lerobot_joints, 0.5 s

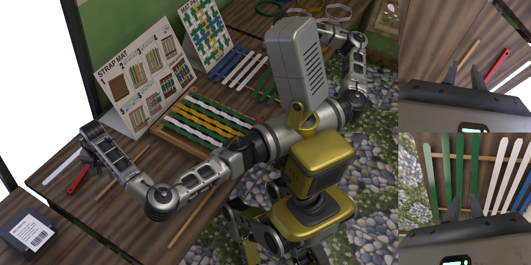R joints 98 45 -82 99 -82 103 -79, 446 -198 101, -1 0 -100, 71 70 0, 25. L joints 69 108 -58 91 97 -102 -54, 250 598 97, 0 -1 -100, 64 77 -1, 31. Torso joints 234. Base. Camera -579 691 1206, 58 -30 -76, -47 -89 0
{"right_j1.pos": 98.3, "right_j2.pos": 44.7, "right_j3.pos": -81.8, "right_j4.pos": 98.9, "right_j5.pos": -81.5, "right_j6.pos": 103.1, "right_j7.pos": -79.0, "right_grip.pos": 23, "left_j1.pos": 69.1, "left_j2.pos": 108.2, "left_j3.pos": -58.0, "left_j4.pos": 91.2, "left_j5.pos": 97.4, "left_j6.pos": -101.9, "left_j7.pos": -54.0, "left_grip.pos": 28, "t1.pos": 234.0, "forward.pos": 0.0, "left.pos": 0.0, "turn_left.pos": 0.0}

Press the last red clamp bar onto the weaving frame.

{"right_j1.pos": 98.3, "right_j2.pos": 44.7, "right_j3.pos": -81.8, "right_j4.pos": 98.9, "right_j5.pos": -81.5, "right_j6.pos": 103.1, "right_j7.pos": -79.1, "right_grip.pos": 23, "left_j1.pos": 69.1, "left_j2.pos": 84.6, "left_j3.pos": -47.3, "left_j4.pos": 69.2, "left_j5.pos": 80.3, "left_j6.pos": -109.7, "left_j7.pos": -64.0, "left_grip.pos": 28, "t1.pos": 234.0, "forward.pos": 0.0, "left.pos": 0.0, "turn_left.pos": 0.0}
